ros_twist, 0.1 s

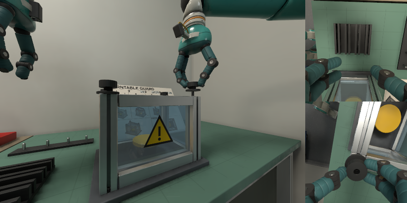R 429 -223 227, 0 0 -100, 90 43 0, 23, tips 0 -21 145, 12 20 146, -12 18 146. L 448 172 237, 0 0 -100, 99 13 0, 43, tips 0 31 145, 12 -30 146, -12 -30 146. Base. Head -17 0. Camera 187 -27 172, 96 -30 0, -30 -96 0

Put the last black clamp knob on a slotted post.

right_twist: {linear: {x: -0.001, y: -0.004, z: -0.012}, angular: {x: 0.00, y: 0.00, z: 0.00}}
right_gripper: {position: 0.008}
right_thumb: {thumb_x: 0.000, thumb_y: 0.000, thumb_z: 0.000}
right_index: {index_x: 0.000, index_y: 0.000, index_z: 0.000}
right_middle: {middle_x: 0.000, middle_y: 0.000, middle_z: 0.000}
left_twist: {linear: {x: 0.000, y: 0.000, z: 0.000}, angular: {x: 0.00, y: 0.00, z: 0.00}}
left_gripper: {position: 0.044}
left_thumb: {thumb_x: 0.000, thumb_y: 0.000, thumb_z: 0.000}
left_index: {index_x: 0.000, index_y: 0.000, index_z: 0.000}
left_middle: {middle_x: 0.000, middle_y: 0.000, middle_z: 0.000}
cmd_vel: {linear: {x: 0.000, y: 0.000}, angular: {z: 0.00}}
head: {pan: 0.00, tilt: 0.00}
